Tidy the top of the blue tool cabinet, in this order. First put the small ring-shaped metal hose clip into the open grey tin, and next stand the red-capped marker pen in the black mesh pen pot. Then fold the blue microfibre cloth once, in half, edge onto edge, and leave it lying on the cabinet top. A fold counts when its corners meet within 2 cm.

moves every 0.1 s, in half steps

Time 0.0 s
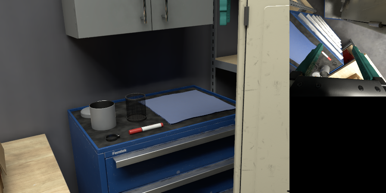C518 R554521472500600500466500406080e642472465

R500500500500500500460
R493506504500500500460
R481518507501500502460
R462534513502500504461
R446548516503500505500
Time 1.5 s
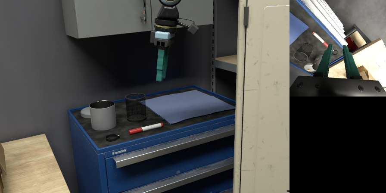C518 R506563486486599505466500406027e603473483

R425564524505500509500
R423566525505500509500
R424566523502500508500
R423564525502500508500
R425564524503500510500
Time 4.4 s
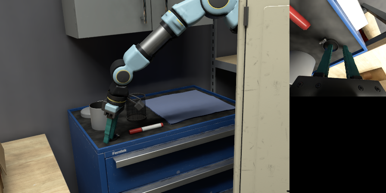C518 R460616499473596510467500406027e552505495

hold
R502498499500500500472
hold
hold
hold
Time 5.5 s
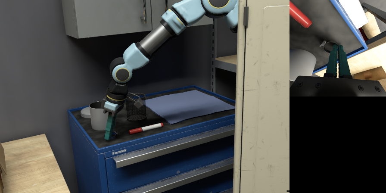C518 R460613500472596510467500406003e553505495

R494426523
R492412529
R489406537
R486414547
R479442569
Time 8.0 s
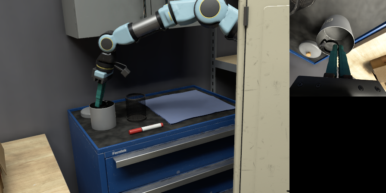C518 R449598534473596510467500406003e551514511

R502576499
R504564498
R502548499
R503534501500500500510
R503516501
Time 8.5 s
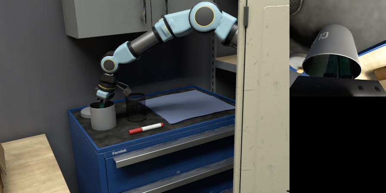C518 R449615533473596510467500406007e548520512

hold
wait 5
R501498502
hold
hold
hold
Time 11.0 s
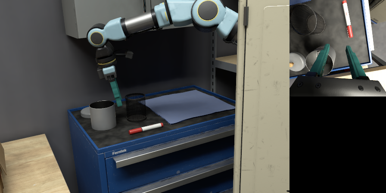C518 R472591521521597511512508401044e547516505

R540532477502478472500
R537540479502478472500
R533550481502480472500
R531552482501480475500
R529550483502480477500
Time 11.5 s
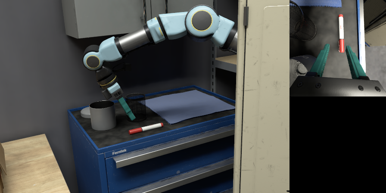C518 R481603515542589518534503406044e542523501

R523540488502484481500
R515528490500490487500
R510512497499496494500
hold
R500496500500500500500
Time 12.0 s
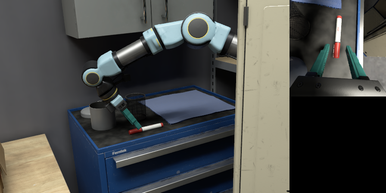C518 R485610513549584523542500409044e539528499

R500498500
hold
R500512500
R500524500
R500530500
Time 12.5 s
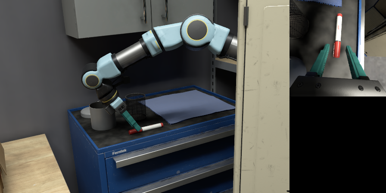C518 R485612513550584523542500409044e538529499

R501526502
R500514500
hold
hold
R503500501500500500460
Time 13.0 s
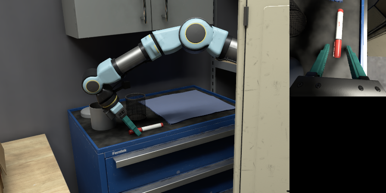C518 R484616514550584523542500409044e537531499

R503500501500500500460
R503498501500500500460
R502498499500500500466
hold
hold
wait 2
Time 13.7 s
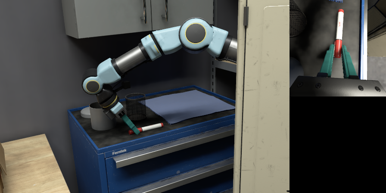C518 R484616514550584523542500409018e537531499

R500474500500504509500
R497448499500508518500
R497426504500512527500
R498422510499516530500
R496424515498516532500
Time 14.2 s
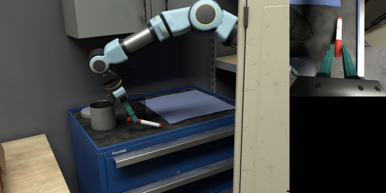C518 R484602514536592519533507406020e546516501

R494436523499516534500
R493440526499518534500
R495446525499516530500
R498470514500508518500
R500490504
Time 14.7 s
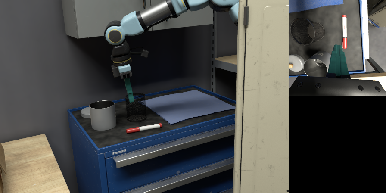C518 R482588520512598515518513402000e560500503

hold
R502500499500500500540
R503510496499498494540
R502522495500496487540
R501536493500494478535
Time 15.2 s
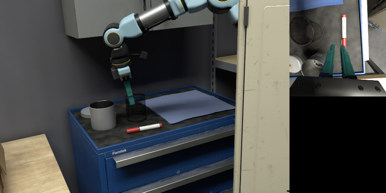C518 R482591519516597515520512403018e557503503

R502544490499494471500
R503550487498492470500
R503550487498492470500
R501546488498492470500
R500542491499494471500
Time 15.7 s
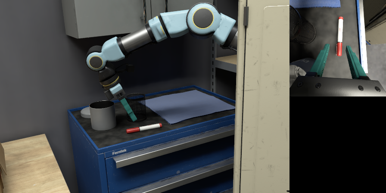C518 R482604516542589516529504404044e542523502

R501532493501496479500
R504520494500496487500
R504508498
hold
R502498499500500500500
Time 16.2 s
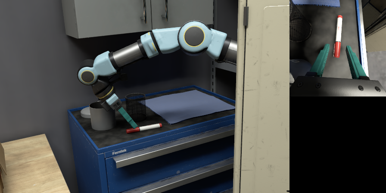C518 R482609515552584517532500405044e536533499

hold
R500500500
R501510502
R503524501
R503528501
R500526500
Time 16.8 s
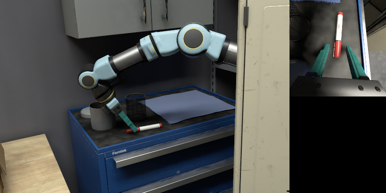C518 R482614515552584517531500405044e536535500

R500516500
R502506499
hold
R502498499500500500460
R502498499500500500460
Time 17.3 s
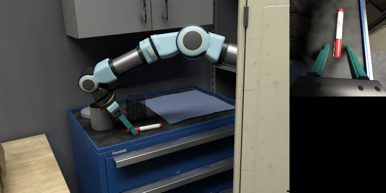C518 R482616515552584517531500405040e535536500

R502498499500500500460
hold
R501498502
hold
hold
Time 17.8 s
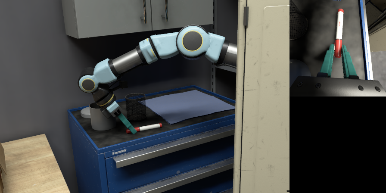C518 R482616515552584517531500405018e535537500

hold
R500474500500504509500
R497446499500508518500
R496426502502512526500
R497424508501514529500
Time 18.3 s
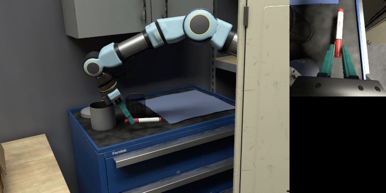C518 R481604516540590515525505403018e541525501

R496426515500514531500
R496434522501514533500
R497440524501514533500
R496442527501514533500
R497442529502514535500
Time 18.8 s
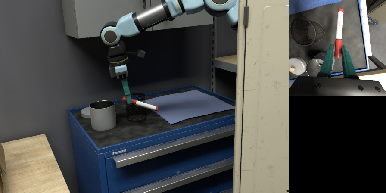C518 R480588522512599512509511401018e557504504

R497442529502514535500
R497444529501514533500
R496448531501514533500
R496452531501514533500
R497454533501514533500
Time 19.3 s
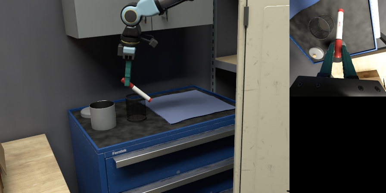C518 R478574530482597514492512401018e573490504

R496458536501514533500
R497464539502514535500
R497472539502514535500
R498474541501516533500
R497480544501514533500
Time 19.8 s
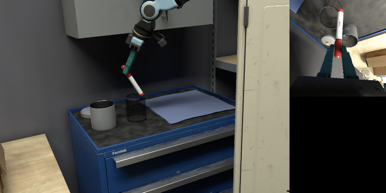C518 R477566541454587519474508404018e586483503

R498484546501514533500
R499484543503514532500
R500486540504512530500
R500488531501510524500
R502492521501508515500
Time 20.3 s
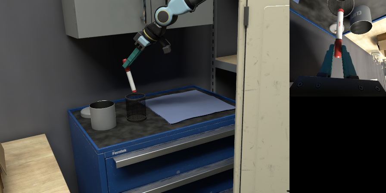C518 R476562552436572526463500407018e593480504

R501494511501504506500
hold
hold
R502500499
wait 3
R499500498
hold
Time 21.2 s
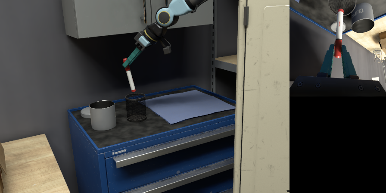C518 R476562553435571527462500408018e593480504

hold
hold
R502522499
R502550499
R503574501
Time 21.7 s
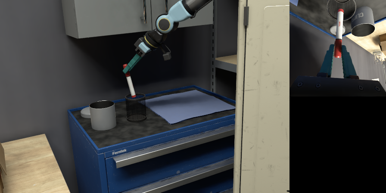C518 R476570552435571527462500408018e591481505

R503586501501500502500
R502582499
R502566499
R503548501
R502536499500500500517
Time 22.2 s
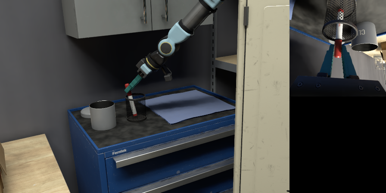C518 R476589553435571527462500408018e582486508

R502518499
R502506499
hold
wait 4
R500496500
hold
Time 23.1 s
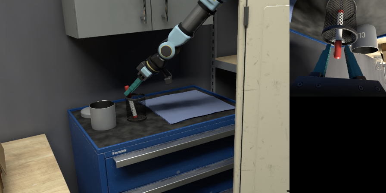C518 R476590553435571527461500408035e581487508

hold
hold
R523490493496506497500
R547482483492514493508
R563482475491522491500
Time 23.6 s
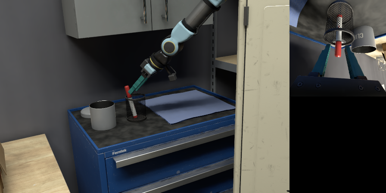C518 R483588550439574529455498411042e583484504

R571492471489526488500
R568506470488528486500
R561520474488530486500
R553530476488530486500e487498453
R551534477487530487500e488502468
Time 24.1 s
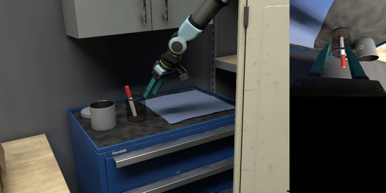C518 R500593543457584534432496426043e585480487

R550536479487532487500e488504477
R550536475488530486500e488504486
R550536475488530486500e490504494
R549538473487530487500e492504502
R547544474487528487500e487508509
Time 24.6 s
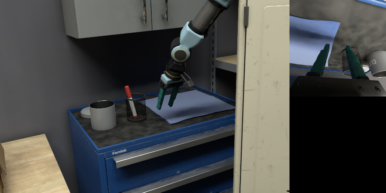C518 R513603536478592533414498449043e582481483

R543550478489526488500e481512516
R527552486494516492500e476516519
R511548495e472518516
R504536498e477514512
R502524499e485510510
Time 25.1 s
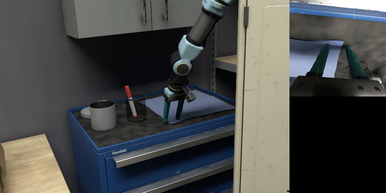C518 R518616534486594531409500458043e576485487

R500510500e492504506
Re498502501
hold
hold
hold
R501502502498500501491
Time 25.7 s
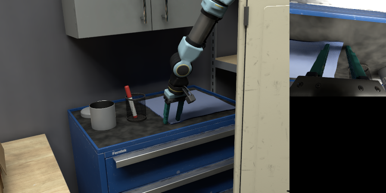C518 R518616534486594531409500458044e575485488

R505502502e504498512
R508502503500500500484e505498511
R511502504e505498511
R509502504499500503490e507498510
R512502505
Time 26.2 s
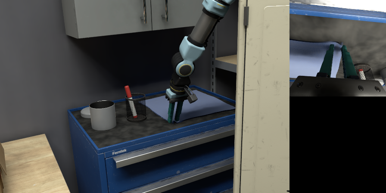C518 R520616535486594531409500458016e577485490

R511502504500500500492
R511502504500500500492
R508502503
R508500503
hold
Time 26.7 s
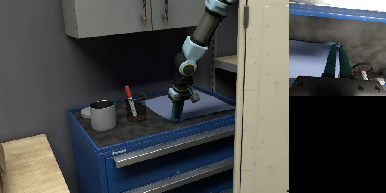C518 R522616536485594531409500458008e578484490

R504498503
R506494504
R515478508
R527458513499500498500
R539440519
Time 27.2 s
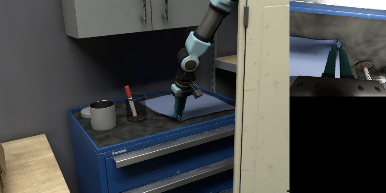C518 R525611537486594531409500458008e583481491

R547430521
R553428525497500499500
R556432528
R562440529
R567446531497502499500
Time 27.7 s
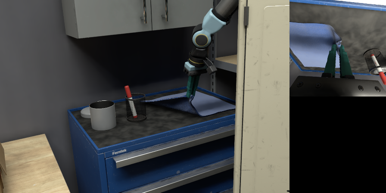C518 R540593544486594530409500458008e605473489

R572454536
R574468536
R578490535499500498500
R581512535
R575532534499502498500
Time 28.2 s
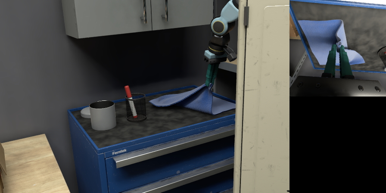C518 R560588554487595528409499459007e617471486

R566544529
R551540521
R539526514
R521514507
hold
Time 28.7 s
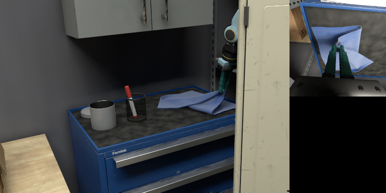C518 R573597560487595528409500459007e616472490

hold
hold
hold
hold
hold
R511500504500492500500
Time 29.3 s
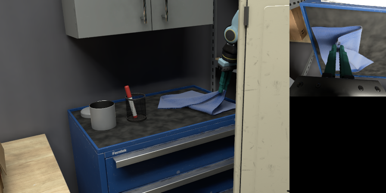C518 R573597560487595528409500459007e616472490

R521500507500484500500
R532506511500482500500
R536516513500482500500
R535530511500486500500
R530538512
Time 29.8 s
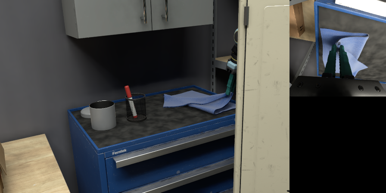C518 R581602563483595526416500446007e617472494

R526540512
R523540511
R521536510
R517530507500500500523
R511518504
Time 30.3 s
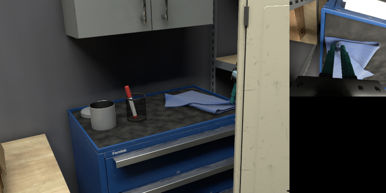C518 R587612566483595526416500446018e616475505

hold
hold
hold
hold
R504470503500500500514
R501446506501498502500
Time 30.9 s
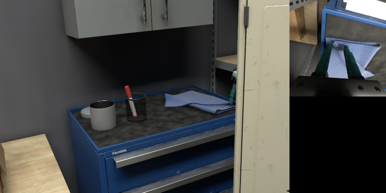C518 R587610566483595526416500446036e616474503

R465446511504488504500
R424462518505476506500
R398476520506470508500
R391486519507470510500
R388494518507470510500
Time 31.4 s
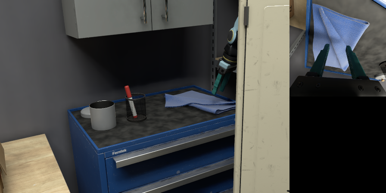C518 R567600570472593526429498430044e615474503

R389498520507470510500
R389504520507472510500
R389510520507472510500
R389516520507472510500
R392520521507474510500
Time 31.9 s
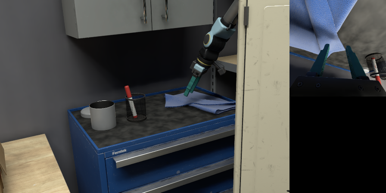C518 R536602576459588522451499413044e607481518

R398524520507476510500
R408530517506478508500
R444538513503486505500
R478542505502494504500
R498526501
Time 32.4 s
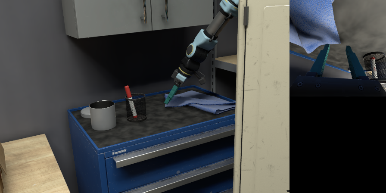C518 R517612579451585518466500406044e600492533

R502508499
hold
hold
R502500504500494500500
R502502508500488500500
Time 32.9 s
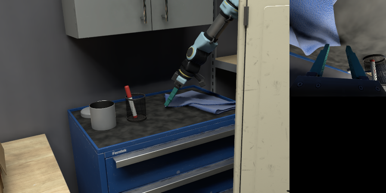C518 R517613580450585517469500405044e601494535

R501506511500486500500
R502508508500486500500
R503510505
R501514502500498500490
R501510502
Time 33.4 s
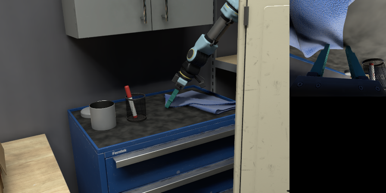C518 R517616582449585513476501403038e603497540

R504504507500500500482
R504504507
R504504507498498501490
R503504510
R504504507497500499492
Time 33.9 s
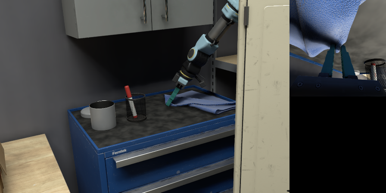C518 R518616584448585513477500403011e604498542

R505506509499502498492e491502500
R504506507e494502501
R504504507e497504504
Re499504503
R501502502
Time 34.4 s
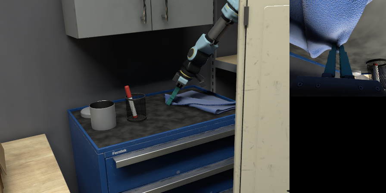C518 R518616586449585513476500403007e604498542

R504496503
R511480512498504501500
R520460521499510503500
R530440528502516504500
R536430536503520505500
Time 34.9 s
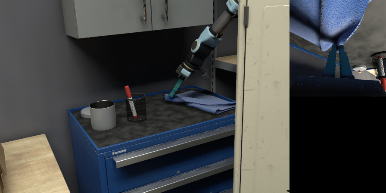C518 R523606591448584518468500405007e607494538

R540428540503520505500
R544432543504522507500
R547436548505526511500
R551444553505528511500
R555464555506530508500
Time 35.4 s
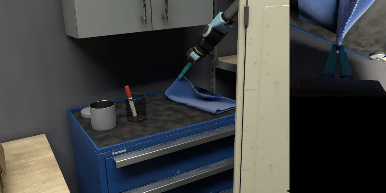C518 R536589605448578534446500416007e616486530

R559486560505532506500
R557512561502532504500
R553526556500530500500
R540526545500524500500
R531518531502516499500
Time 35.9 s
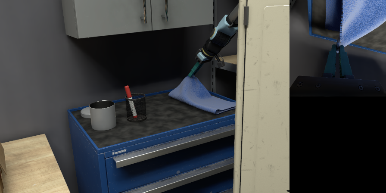C518 R549593619457577547426500433007e616488532

R517510516502508499500
hold
hold
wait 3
R501500497
hold
